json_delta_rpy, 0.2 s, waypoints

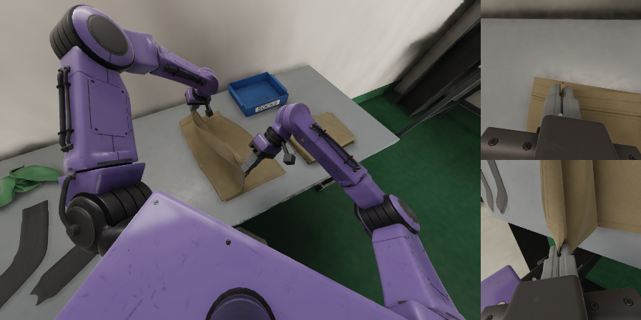R 336 116 959, -60 38 -70, 55 -43 -71, 4. L 547 488 901, 5 56 -83, 74 -57 -35, 6. Base. Head 26 60. Camera 110 29 1435, 45 22 -87, 43 -90 0

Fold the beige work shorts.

{"right": {"position": {"x": 18.6, "y": -17.9, "z": -28.2}, "rotation": {"roll": 1.1, "pitch": 0.0, "yaw": -1.0}, "grip": 0.00}, "left": {"position": {"x": 11.6, "y": -9.0, "z": -14.2}, "rotation": {"roll": 0.0, "pitch": 2.2, "yaw": 0.0}, "grip": 0.05}}
